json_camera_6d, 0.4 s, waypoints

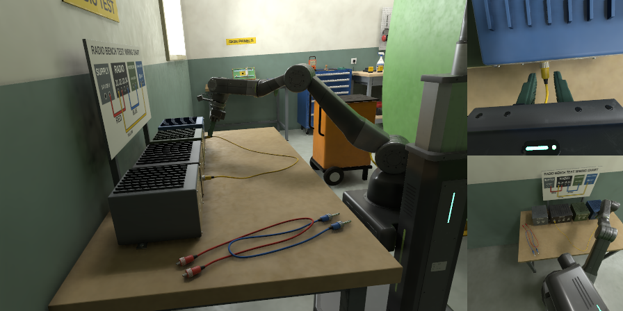R -110 -109 1366, -28 91 29, -8 -33 94, 28. Base. Camera 414, -6 -94 -33
{"arm": {"position": [-0.110, -0.109, 1.366], "rotation": [-0.957, -0.238, -0.163, -0.079, -0.326, 0.942], "gripper": 0.028}, "base": [0.000, 0.000, 0.000]}

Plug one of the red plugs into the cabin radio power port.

{"arm": {"position": [-0.070, -0.147, 1.323], "rotation": [-0.954, -0.242, -0.178, -0.094, -0.323, 0.942], "gripper": 0.028}, "base": [0.000, 0.000, 0.000]}
